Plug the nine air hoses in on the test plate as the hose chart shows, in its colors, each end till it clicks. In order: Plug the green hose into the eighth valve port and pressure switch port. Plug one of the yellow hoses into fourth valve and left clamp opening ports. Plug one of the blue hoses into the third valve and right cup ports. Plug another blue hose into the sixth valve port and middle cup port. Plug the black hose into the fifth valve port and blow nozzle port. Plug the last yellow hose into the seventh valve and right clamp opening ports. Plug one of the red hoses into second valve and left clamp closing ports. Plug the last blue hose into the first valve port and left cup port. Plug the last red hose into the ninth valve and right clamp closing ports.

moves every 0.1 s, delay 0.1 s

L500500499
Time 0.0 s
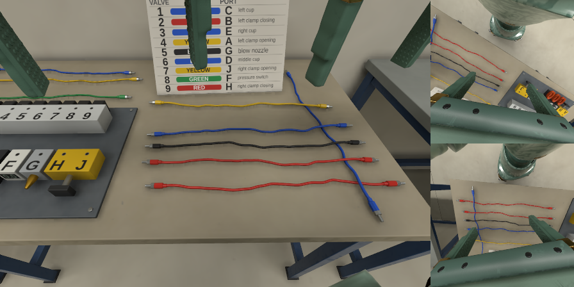C549 R543529305500600500405500468110e607507304 L485521288500600500405500468110e421484260 E481549

R500498499 L500498499
R500493498e502491496 L500493499e501493497
R501487498e503484492 L501487498e502486495
R501481497501500500500e503479491 L501481497501500500500e503481493
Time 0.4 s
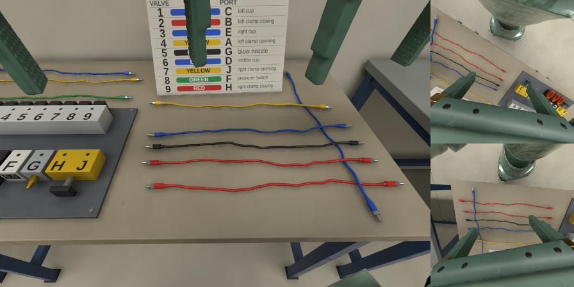C549 R543529305500600500405500468110e608506304 L485521289500600500405500468110e421484260 E481549

R501477498e501476491 L501477498e504479492
R500474499e501474491 L500475499e505477491
R500476500e501475492 L500476499e504477492
R500479499e501476493 L500478499e503478493
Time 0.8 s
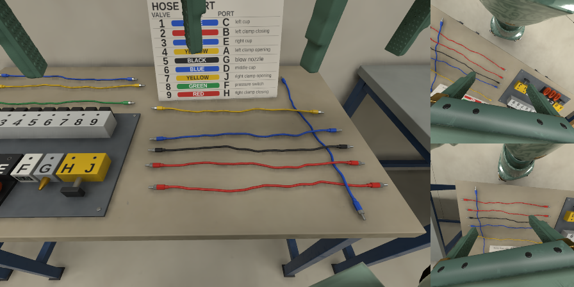C549 R541528310500600500405500468110e606505304 L484519293500600500405500468110e421484261 E481549

R500479499e501477493 L500479500e503479494
R500479500e501478494 L500480500e503479494
R500479500e501477494 L500480500e503479494
R500479500e501477494 L500478500e503478494
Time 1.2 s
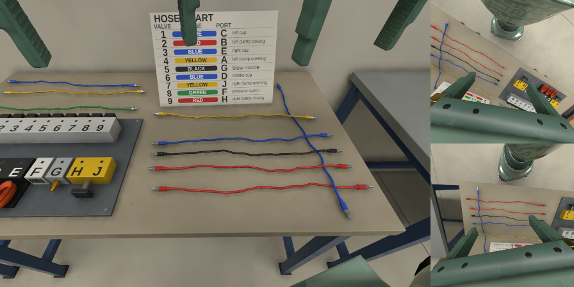C549 R540528313500600500405500468110e605505305 L482520297500600500405500468110e421484262 E481549

R500479499e501477494 L500478499e503478494
R500479500e501477494 L500479499e503479495
R499479500e500477495 L500480500e503480496
R499478500e500477495 L499479501e503479495
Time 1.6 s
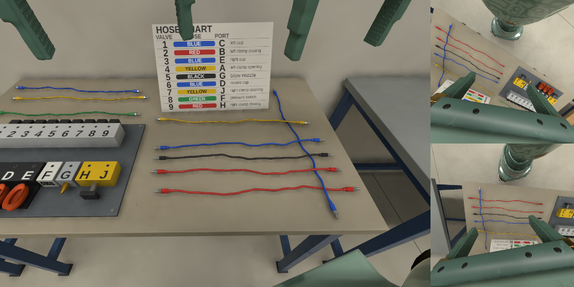C549 R539528316500600500405500468110e604503306 L481520300500600500405500468110e422483263 E481549

R500480500e501478495 L499480500e503479495
R500481500e501479495 L500480500e503480496
R500481500e500479496 L500481500e503481497
R500480500e500479496 L500481500e503480497
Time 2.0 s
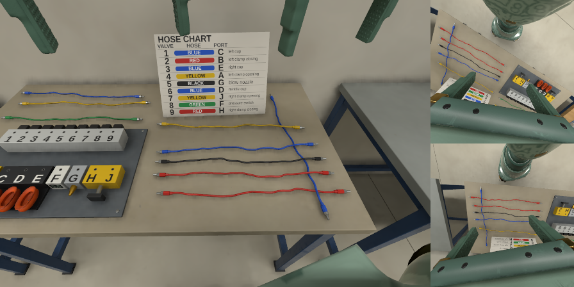C549 R538528320500600500405500468110e603503307 L480520303500600500405500468110e422484264 E481549

R500482500e501479496 L500482500e502481497
R500487500e501482497 L500486500e500483499
R500493500e501489499 L499493500e500490500
R500498500499500500500 L499498501
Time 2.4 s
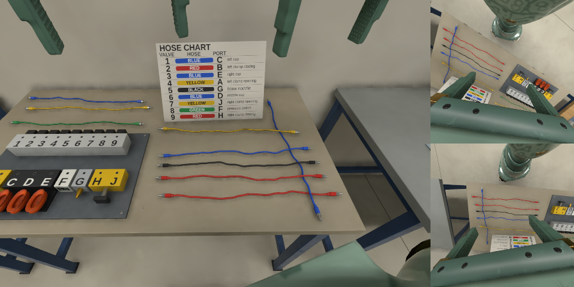C549 R537531322500600500405500468110e603502308 L479522305500600501405500468110e421484265 E481549

L500500501499500500500
L500499500
R500498500
hold
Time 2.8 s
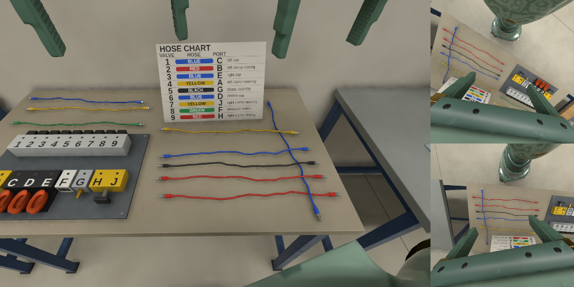C549 R537530322500600499405500468110e603502307 L479522305500600500405499468110e422484265 E481549

hold
L501500500500500498500
L502502501499501495500
L504503501498501492500e491506502
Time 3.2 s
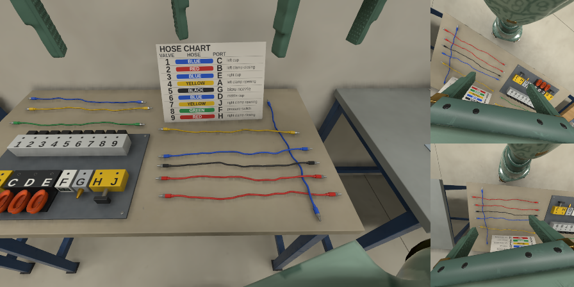C549 R537530322500600500405500468110e603502307 L480523306505600499405504469110e420485266 E481549

L506504502497501488500e488507502
L508505502497501484500e483512503
L510505503496500479500e479517504
L512502504495498475500e476521504
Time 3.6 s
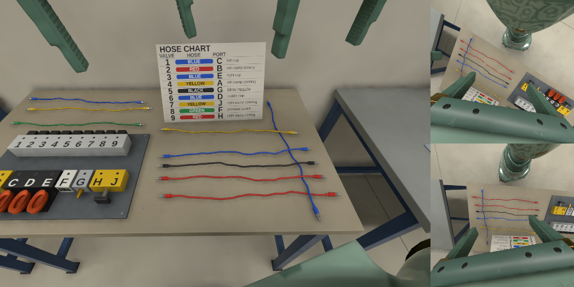C549 R537530322500600500405500468110e603502307 L483525307526596494408523469110e413490267 E481549

L514498506494496472500e474524503
L514494508492493468500e472527502
L512488511491490465500e469531499
L506481516489486462500e468535497
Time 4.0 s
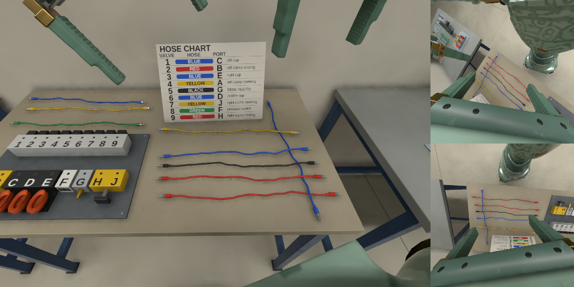C549 R537530322500600500405500468110e603502307 L489523311567573490431557456110e402501268 E481549

L498476524487481460500e467539494
L488473532484477460500e468539490
L475474540482473460500e469538485
L460479547479470460500e470540481
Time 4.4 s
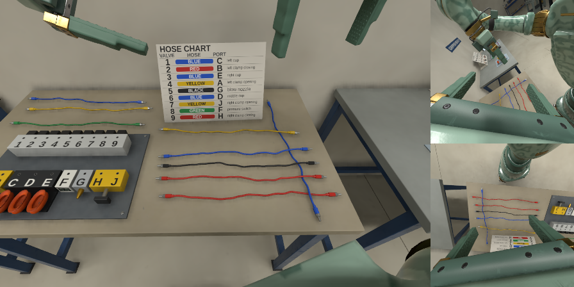C549 R537530322500600500405500468110e603502307 L484512324597522508490568427110e389517264 E481549

L444489553476467461500e472541478
L429503555473465463500e474540474
L417520553470464466500e477538471
L410539547468464469500e480534469
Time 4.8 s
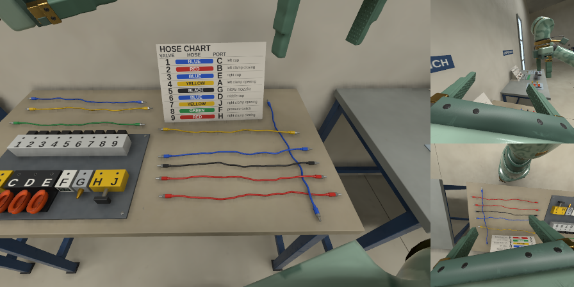C549 R537530322500600500405500468110e603502307 L450515350576483562564514425110e378534253 E481549

L407554536467464471500e483529467
L407569523465465474500
L412579508465467478500
R500500499 L419585493466469480500
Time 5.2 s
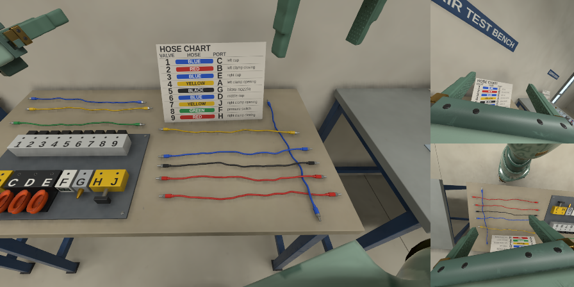C549 R537530322500600500405500468110e603502307 L415541359537500593586462465110e372544239 E481549

L430585480467472483500e493516469
L441581470469475485500e495512472
L452574462471479488500e496507473
L461565459474482490500e497504476
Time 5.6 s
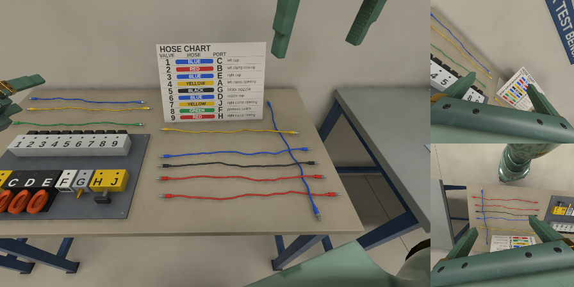C549 R537531322500600499405500468110e603502307 L388577347506539592577439521110e369550226 E481549

L471554460477485492500e498502481
L478544463480487493500e498500483
L484534469484490495500e499500488
L490523476488493497500e500501493
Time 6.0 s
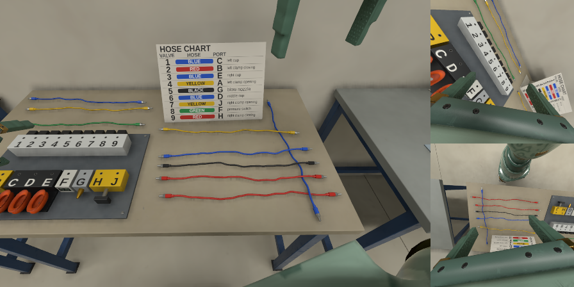C549 R537530322500600499405500468110e603502307 L378597331495563577563442552110e368550218 E481549

L494513485493496498500
L498505494
hold
hold
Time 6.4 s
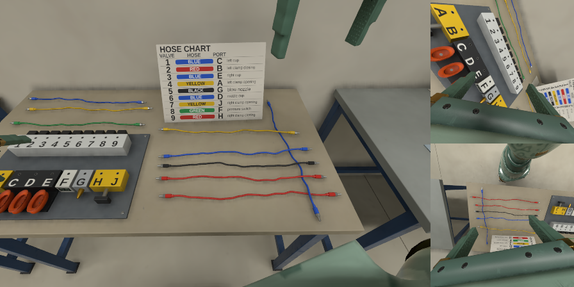C549 R537531322500600500405500468110e603502307 L377600328493568573560444557110e368550217 E481549

hold
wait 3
R499500499500500501500
R497502499499499502500
R494505499497498504500
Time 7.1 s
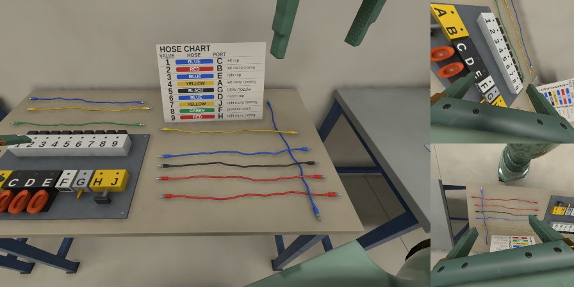C549 R536531322498600498406498467110e603503308 L377600328493568573560444557110e368550217 E481549

R490507499495498506500e501506503
R487509499494498508500e503507502
R483510497493498511500e502510504
R479510495491499513500e502512505
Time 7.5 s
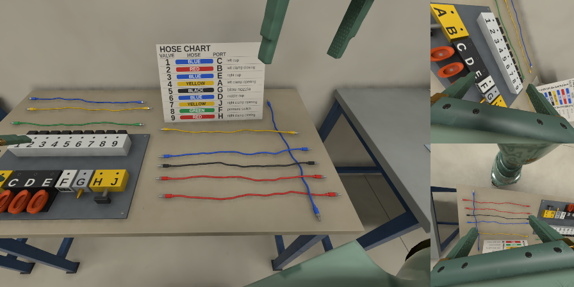C549 R529535321485598488408482465110e604506310 L377600328493568573560444557110e368550217 E481549

R475509493488500515500e501515507
R472507492486502518500e503517506
R468504491484504521500e505519505
R466499491481507523500e505521505
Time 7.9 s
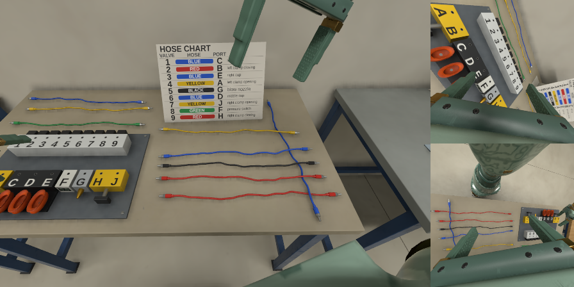C549 R516538317458585469417451476110e604513312 L377600327493568573560444557110e368550217 E481549

R464492493478511524500e506522504
R464486498475514525500e505524504
R466480505471518525500e507525502
R469476514468521524500e509526500
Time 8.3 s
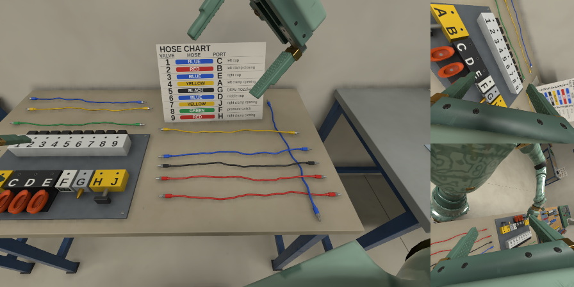C549 R503533317429555456435425512110e607523314 L377600328493568573560444557110e368550217 E481549

R474474525466524523500e508525499
R480476539463527521500e509524497
R488481551460530519500e509525496
R497490562458532517500e510524494
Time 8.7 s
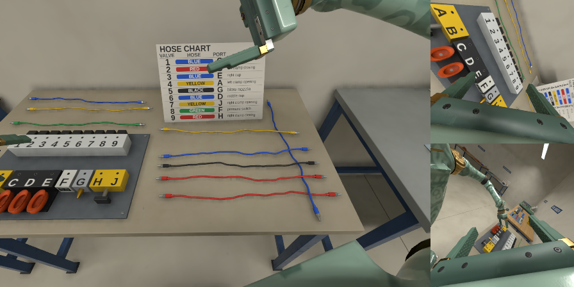C549 R493522336402503479481440577110e609532314 L377600327494568573560444557110e368550217 E481549

R507503570458533515500e511522492
R516517573458533512500
R524532572457533509500
R531546567457532507500
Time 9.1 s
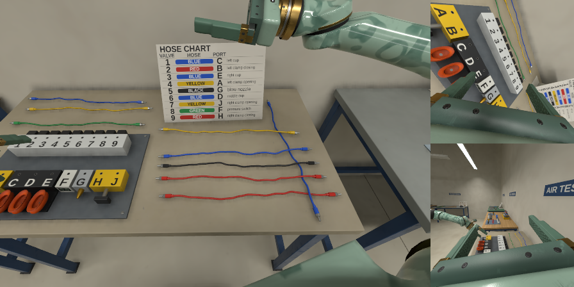C549 R501533367405490530531499595110e613541311 L377600327493568573560444557110e368550217 E481549

R537557559458531504500
R541566548460530502500e509512490
R543570536463529500500e507514491
R544572523465526498500e507511491
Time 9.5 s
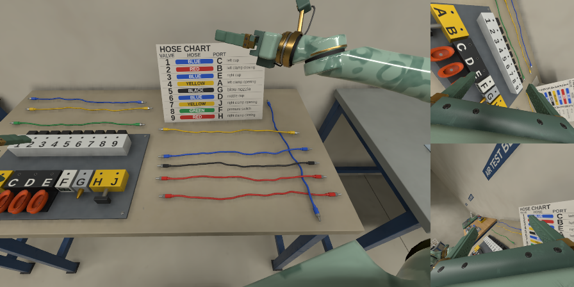C549 R516557384424513564562544565110e616547307 L377600327493568573560444557110e368550217 E481549

R543569512468524497500e507508491
R540564503471521496500e506507492
R537557496475518496500e505506493
R532549492478516496500e504506494
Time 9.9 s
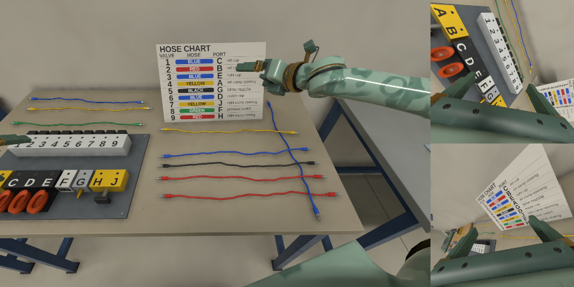C549 R533585387447546571578559520110e619550303 L377600327493568573560444557110e368550217 E481549

R527540489482513496500
R521531489486509496500
R515522491489507497500
R510513494493505498500
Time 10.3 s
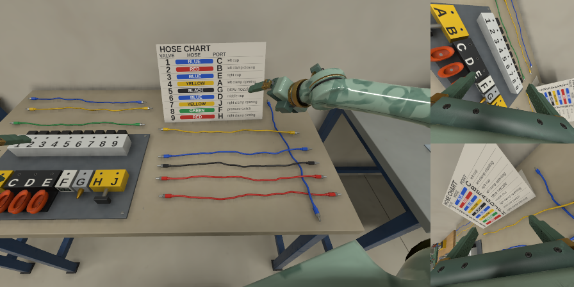C549 R543600382460564566582557494110e620551301 L377600328493568573560444557110e368550217 E481549

R505506497
hold
hold
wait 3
R500499500
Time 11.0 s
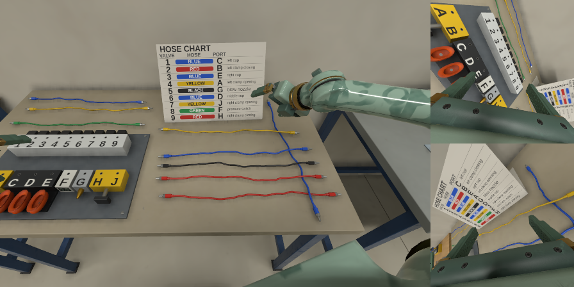C549 R544601382462566565582556491110e620551301 L377600328493568573560444557110e368550217 E481549

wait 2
E503501
R500499499 E520504
E546510
E567515
E569515
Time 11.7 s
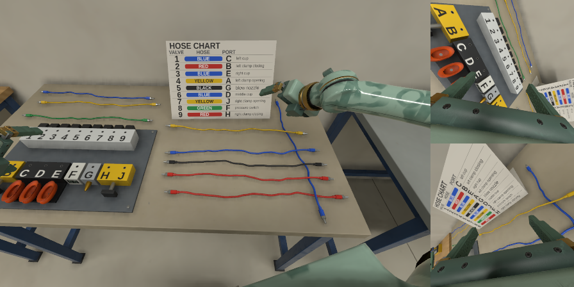C551 R566601374473566570580556479110e629551283 L393600346505568573568444548110e367550238 E490551

E549511
hold
hold
hold
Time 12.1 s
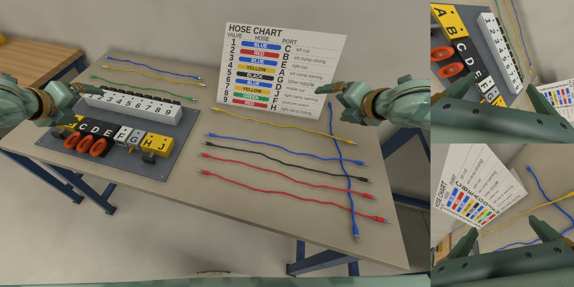C553 R589600362485566574575556466110e636550262 L413599363517568571575444536110e370549261 E500553

hold
hold
hold
R497495500498505499500 L501495503500499502500
R493492500496510498500 L503491506500498503500
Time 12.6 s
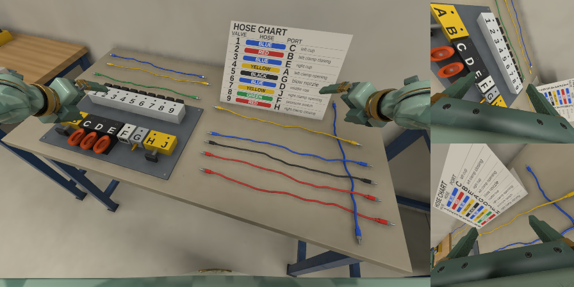C553 R589599362488567574574555463110e636550262 L413598364516568571576445536110e370549263 E500553

R490497499496513498500 L505497509500497503500
R489506498495514497500 L506505510501496504500
R488510497494515497500 L507509510501496505500
R489511496494515497480 L508511510501496505481
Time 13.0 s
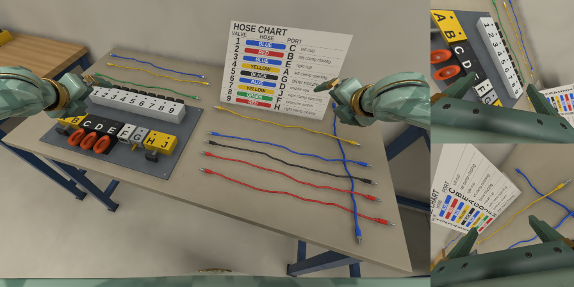C553 R584601361505572569566549444110e631554271 L416599369508569572577449539110e373552268 E500553

R489513495494515496500 L508512510501496505500
R489514494494516496464 L508512510501495505473
R488514493493515497500 L509512511501495505500
R488514492493515497480 L510512511501495505481
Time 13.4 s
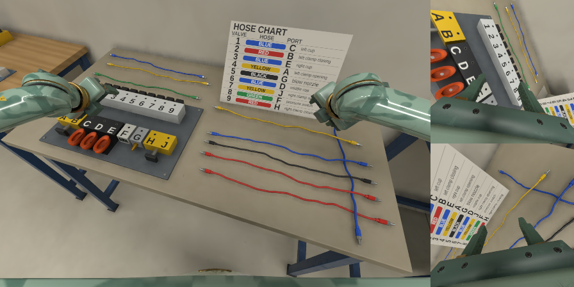C553 R579606359523578559554540426069e623559281 L420605373498568573578455544071e379557275 E500553

R489513491493515497500 L511511511501495505500
R490511491493514497500 L511510510501495505500
R493507494496508498500 L507506506501497504500
R498502498499503499500
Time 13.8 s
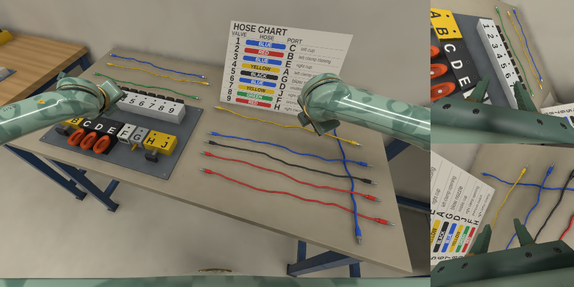C553 R575611355536581546540531414049e615562288 L424609377489567574578460548052e385561281 E500553

L500500499500500500500
R500499499
hold
B501501500
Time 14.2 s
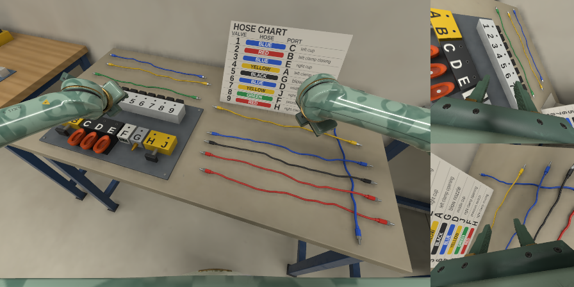C553 R575611355537581546540531414049e614562289 L424609378489567574578460549052e385561282 E500553

B503504500
B506507499
B509510499
B511512499
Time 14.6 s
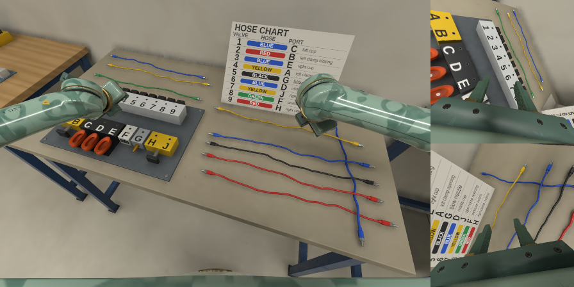C553 R575611356537581546540531414049e614562289 L424609378489567574578460548052e385561282 E500553

B512514499
B514517499
B517520499
B519522498
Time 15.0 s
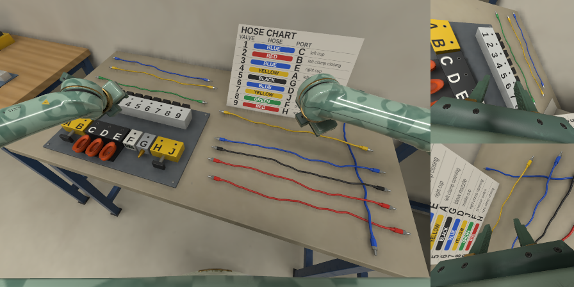C553 R575611356537581546540531414049e614562289 L424609378489567574578460548052e385561282 E500553

B521524498
B522526498
B524527498
B525529498
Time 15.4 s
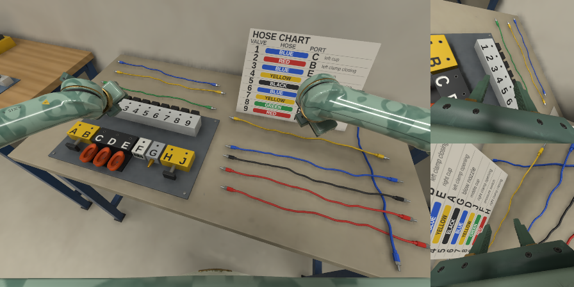C553 R575611356537581546540531414049e614562289 L424609378489567574578460548052e385561282 E500553

B526530498
B527531498
B528532498
B528533497
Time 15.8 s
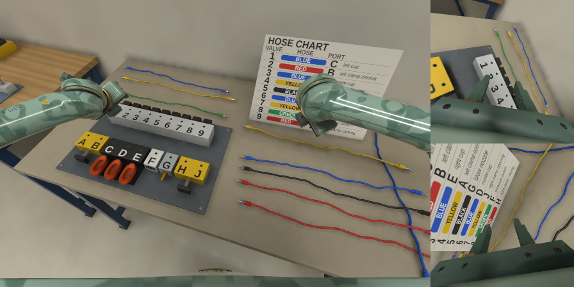C553 R575611355537581546540531414049e614562289 L424609378489567574578460548052e385561282 E500553

B528533497
B528533498
B528533498
B528532498
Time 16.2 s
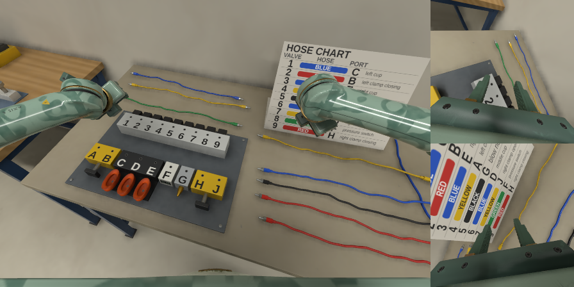C553 R575611355537581546540531414049e616562287 L424609378489567574578460548052e387561280 E500553

B528531498
B527531498
B525529498
B524528498
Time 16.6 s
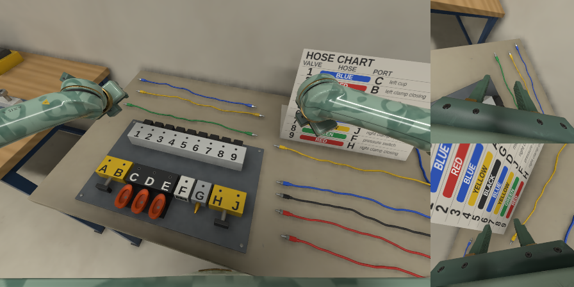C553 R575611355537581546540531414049e615562288 L424609378489567574578460549052e385561282 E500553

B523527498
B522525498
B520522498
B518520498
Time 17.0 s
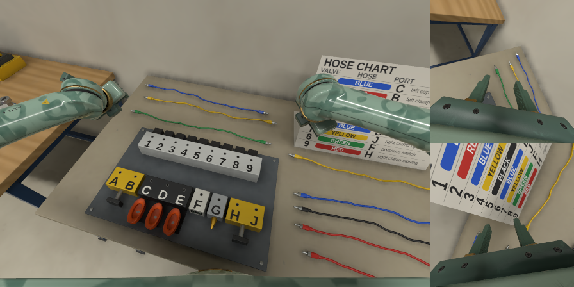C553 R575611355537581546540531414049e615562288 L424610377489567574578460549052e385561281 E500553

B515518499
B513516499
B512514499
B510511499
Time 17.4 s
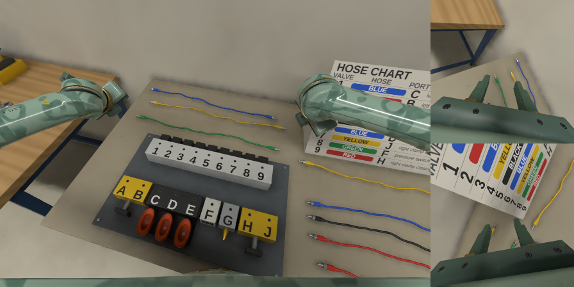C553 R575611355537581546540531414049e615562289 L424609378489567574578460548052e385561282 E500553

B507508499
B504505500
hold
hold
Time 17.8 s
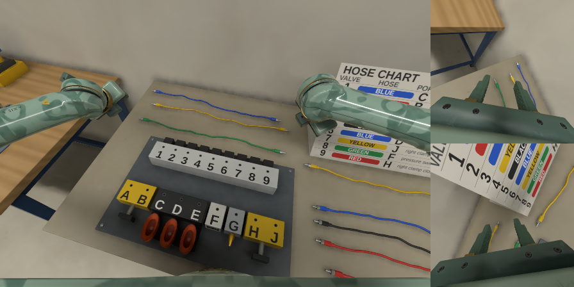C553 R575611355537581546540531414049e615562289 L424609378489567574578460548052e385561282 E500553

hold
hold
hold
hold
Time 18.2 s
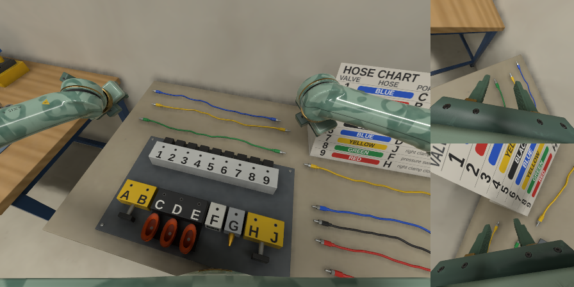C553 R575611355537581546540531414049e615562289 L424609378489567574578460548052e385561282 E500553

hold
R495505499497506498500 L506505504498496503500
R489510498494513496500 L511510509496492506500
R487512499494515495500 L513511511495491508500
R488512498494515494500 L511510510495491509500
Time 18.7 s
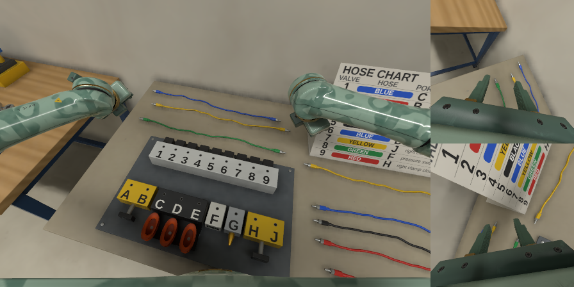C553 R572614355545582537530525408049e606564295 L427612380479569570576466556052e393564289 E500553

R488510496494515495500 L510508508495492508500
R488508495494515495500 L508506508494492508500
R489506494494515495500 L506505508494491507500
R489505494494515495495 L506504507495492507496
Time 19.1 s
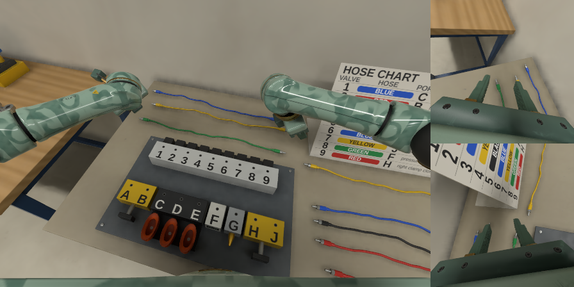C553 R567619354558580517509514401049e592564303 L431616384463571560571481567052e407566298 E500553

R489502493494515495500e470488515 L505501506495493507500
R488500492494515495495e470483515 L504500505495493506495
R488501492494514495500e468484513 L503504505495493505500
R489505493494514495494e466490509 L503509504495494504495
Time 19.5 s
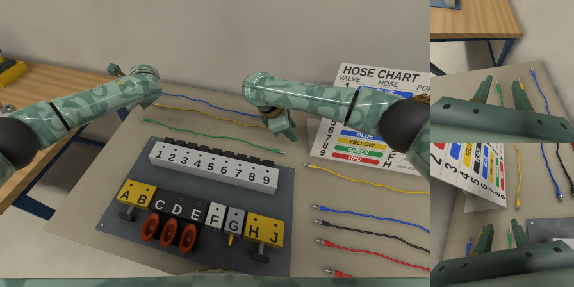C553 R562620350566575493485504401039e579558309 L433618387449571548564494577043e419567303 E500553

R490513494495512496500 L503517503496496503500
R492522495496509497495 L502525501498497503495
R495525496498505498500 L501526500499498502500
R498521498 L501521500
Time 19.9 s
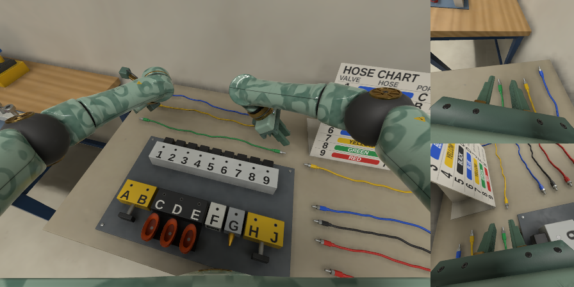C553 R558629348568570479471500404028e565563309 L433627388443571542559500581033e430569305 E500553

R500512499 L500512499
hold
hold
hold
